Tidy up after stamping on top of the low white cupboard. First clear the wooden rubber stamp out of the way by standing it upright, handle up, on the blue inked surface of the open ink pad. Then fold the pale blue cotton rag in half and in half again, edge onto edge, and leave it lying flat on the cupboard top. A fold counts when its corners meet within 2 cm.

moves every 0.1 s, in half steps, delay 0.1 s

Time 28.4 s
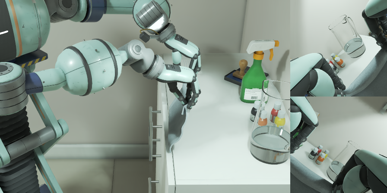C530 R532648499529596504595471510000t515539625i520547624m504552627r488547622e424605450 L535647535510600500403509524000t514463625i521449626m504448626r488453622e500621624

R555570492508496467500 L562568498
R553570493509496465500 L561568500496500499500
R545568500508496470500 L557564502
R519552503506496487500 L529544504499500504500
R488524505505498507500 L493522505502500513500
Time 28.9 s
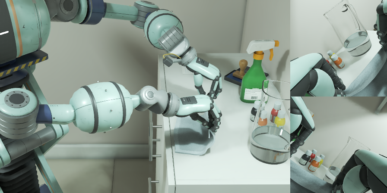C530 R549665498553584512584446510000t515539625i520547624m504552627r488547622e426627460 L552665534512599497404512524000t514463625i521449626m504448626r488453622e498629623

R464498505502500523500e505454485 L466500505506500518500
R449490506499500531500e507446480 L454490507506500521500
R452490509498500530500e505456485 L459490507504500517500
R464494508499500523500e504474495 L472494508502500513500
R478498507499498513500 L483496507
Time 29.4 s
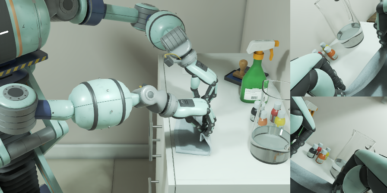C530 R542667498538592514592461509000t515539625i520547624m504552627r488547622e426620456 L545667535497600501403497524000t514463625i521449626m504448626r488453622e499630622

L493496505500500503500
R492500503500500503500
hold
hold
hold
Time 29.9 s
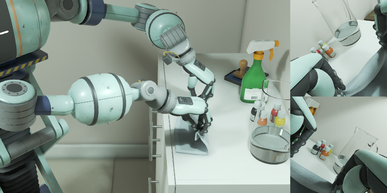C530 R539667499532594514594467510000t515539625i520547624m504552627r488547622e426618456 L543667535493600502403493525000t514463625i521449626m504448625r488453622e499630622

hold
R479502503496504507500 L485502505497502495500
R462506504494506516500 L469506505496506489500
R448508505490510523500e495504496 L458510509494508482500
R444512504488512526500e499510502 L452514509493510478500
R455524506489510519500 L461522508494506479500
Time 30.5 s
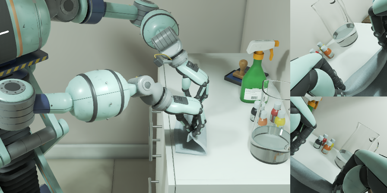C530 R533668498523597508597477506000t515538625i520547624m504552627r488547622e425617454 L538668534501600500404501529000t515463625i521449626m504448626r488453622e497627626

R473528506489506509500 L474528509493502483500
R488520505 L488520508495500490500
hold
R496500502 L499500507
hold
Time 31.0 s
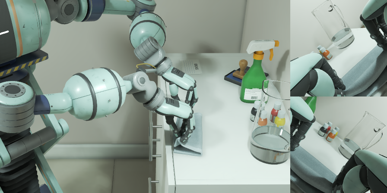C530 R527673499514599501599486502000t515538625i520547624m504552627r488547622e425618454 L533673535513599495406514531000t515463625i521449626m504448626r488453622e495624630

hold
hold
hold
R495500503
hold
hold
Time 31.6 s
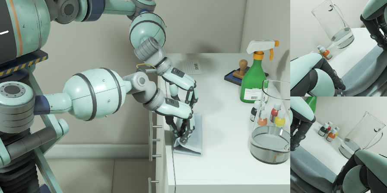C530 R527674499514599501599486503000t515538625i520547624m504552627r488547622e425618454 L533673535513599495406514531000t515463625i521449626m504448626r488453622e495625630

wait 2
Rt502515495i500494498m500495497r500503500 Lt502484494i499507497m500503498r500498500
Rt501501498i501507502m500506499r500508500 Lt501497498i500495500m500493500r499492500
Rt500486499i502520502m500520500r499523500 Lt501512499i500482500m500483500r499481501
Rt500480499i501523501m500523500r499525500 Lt501517499i500477500m500479500r500478500
Rt500482500i501521499m500515499r500518500 Lt500518500i500480499m500484500r501485500
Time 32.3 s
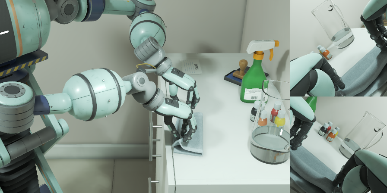C530 R527674499514599501599486503013t515533624i521558627m504564626r487562622e425618454 L533673535513599495406514531014t515468624i521440627m504437625r487440622e495625630

Rm500506499 Lt500509500i500490499r501490499
Lr500494500
hold
Lr500498500
hold
hold
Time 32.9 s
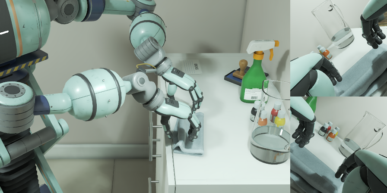C530 R527674499514599501599486503040t515519624i521574626m504574625r487574622e425618454 L533673535513599495406514531041t515481624i521425626m504425625r488425622e495625630

hold
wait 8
R496486502 L498486506
R496466502 L498466509
R496452502 L498452509
R497450503 L498450509
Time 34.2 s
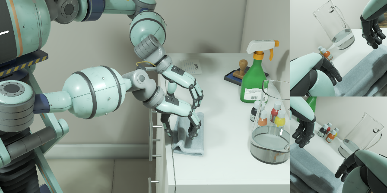C530 R527671499514599501599486502040t515519624i521574626m504574625r487574622e425617453 L533670535513599496406514531041t515481624i521425626m504425625r488425622e495623630

R497462503 L499462510
R497480503 L501480508
hold
hold
L499500510
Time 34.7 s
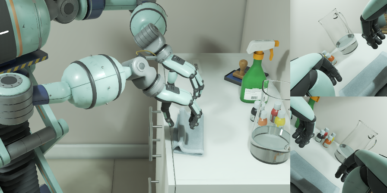C530 R527663499514599501599486502040t515519624i521574626m504574625r487574622e425612453 L532663535513599496406514531041t515481624i521425626m504425625r488425622e496619630

hold
hold
R499518504502502501500 L502516513497496500500
R505540507506504502500 L504536517495494503500
R508556509509504502500 L503550521493492505500
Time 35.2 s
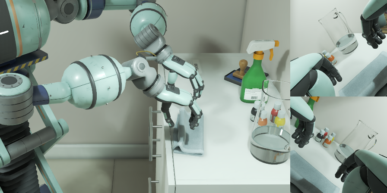C530 R527664499514599501599486502040t515519624i521574626m504574625r487574622e426613453 L533664535513599495406514531041t515481624i521425626m504425625r488425622e496618630

R509558508510504501500 L506552521492490503500e493534499
R505552507507504501500 L504550514493492502500e492548493
R502542504 L502542510e491562489
R500530503 L500530506
R500524503 L502522507
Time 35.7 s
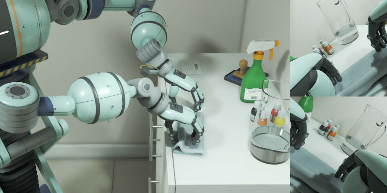C530 R529678501513599507599488498040t515519624i521574626m504574625r487574622e426621458 L534677537511599491404513524041t515481624i521425626m504425625r488425622e494621632

R499510502 L503510505
hold
Rt500501500 L499500507500500500500
hold
Rt500499501i500501500m500502500r500502500 Lt500502500i500499500m500498500r500499500
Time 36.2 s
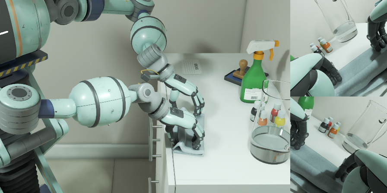C530 R530682501513599507599487498040t515519624i521574626m504574625r487574622e427623459 L534680537511599490404513524040t515481624i521425626m504426625r488425622e494625631

R500502500500500503500t500494501i500505500m500505500r500506500 L503502505500500503500t500506500i500495500m500494500r500495500
R504504501500502506500t500489500i500508500m500508500r500509500 L506502505500498506500t500511500i500492500m500489500r500492500
R504504501500502506500t500484500i500510500m500510500r500511500 L506502505500496506500t500515500i500489500m500485500r500490500
R503502503499502504500t500481499i500511500m500511500r500511500 L506502505t500519499i500489500m500483499r500489500
R502502501t500479499i500510500m500513500r500510499 L507500504502498501500t500517499i500490500m500484499r500490500
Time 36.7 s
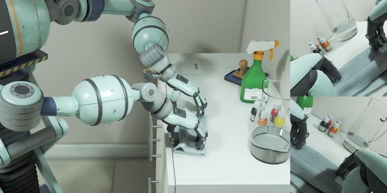C530 R531682501510599507600491497054t515513624i521582626m504582625r487583622e428622462 L535681536507599491403509523058t515489624i521418626m504416625r488417622e494626631

R502502501499502502500t500482498m500511500 L506500505502498501500t500513499m500488499
R503502500t500488498m501509499 L506500505500498503500
R503500500502502501500t500498500i499500500m500502500r501500500 L506500505t500497501m500498500
R502498501502502501500t500512502i499496500m500496500r500495500 L506500505500498500500t500493501m499501500
R502498501t500520502i500493500m500493500r500494500 L506498505t500493501m499503501
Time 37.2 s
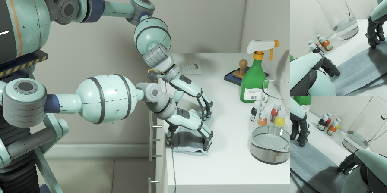C530 R533682500508599507600492495088t515491623i521592626m504596625r487593621e429622465 L537681536505600492403507522088t515506624i521407626m504400624r488407622e494628630

R502498501499502502500t500505501i500501500m500498501r500501500 L506498505500498500500t500494501m499504501
R502500501t499500500i500499500m500499500r500502500 L507500504499498502500t500497500m500505501
Rt500503500i500496500m500497500r500499500 Lt500499500
R496498502t500508500i500493500m500496500r500494500 L503500505500498500500i500500499m500504500
R496498502t500506500i500496500r500493500 L500500506
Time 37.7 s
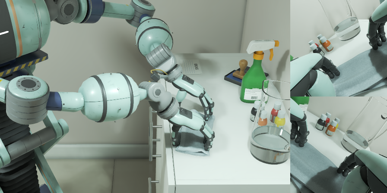C530 R534682500507600507600493494071t515502625i521588626m504590625r488590621e430622467 L539681536505600491402507521077t515498625i521408626m504405625r488407622e494629629

Ri500498500m500498500r500493500 Lm500503500
Ri500498500m500498500r500494500
Rt500499500m500498500 Lm500503501
hold
Rr500498500 Li500500501
